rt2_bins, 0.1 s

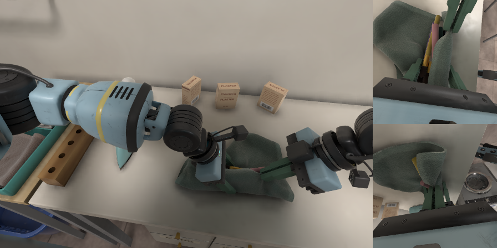R 412 -142 897, 0 56 -83, -100 0 0, 4. L 421 -68 843, 0 -57 -82, -100 0 0, 61. Base. Head 9 49. Camera 201 12 1280, 65 10 -75, 15 -99 0

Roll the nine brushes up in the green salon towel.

0 128 128 128 128 128 128 248 127 128 128 128 127 129 132 128 128 128 128 128
